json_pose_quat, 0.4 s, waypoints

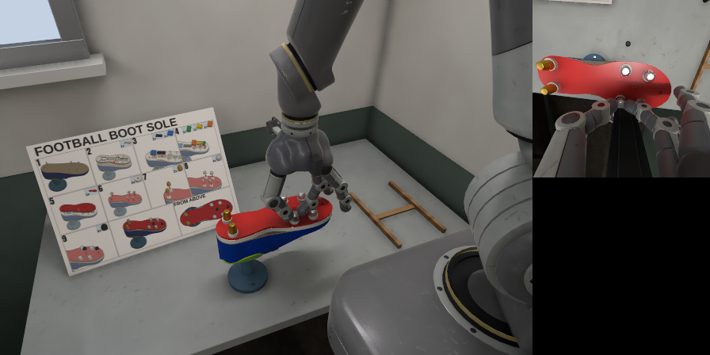R 397 97 195, 0 0 -100, 8 -100 0, 9, tips 0 -18 176, 30 95 176, 0 14 177, -30 96 176. Base. Camera -78 331 656, 76 -28 -59, -36 -93 -2
{"arm": {"position": [0.397, 0.097, 0.195], "rotation": [0.001, -0.999, -0.039, -0.002], "gripper": 0.009, "thumb": [0.000, -0.018, 0.176], "index": [0.030, 0.095, 0.176], "middle": [0.000, 0.014, 0.177], "ring": [-0.030, 0.096, 0.176]}, "base": [0.000, 0.000, 0.000]}

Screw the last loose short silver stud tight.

{"arm": {"position": [0.395, 0.097, 0.194], "rotation": [-0.002, -0.922, 0.386, 0.001], "gripper": 0.000, "thumb": [0.000, -0.014, 0.175], "index": [0.030, 0.105, 0.171], "middle": [0.000, 0.009, 0.175], "ring": [-0.030, 0.105, 0.171]}}
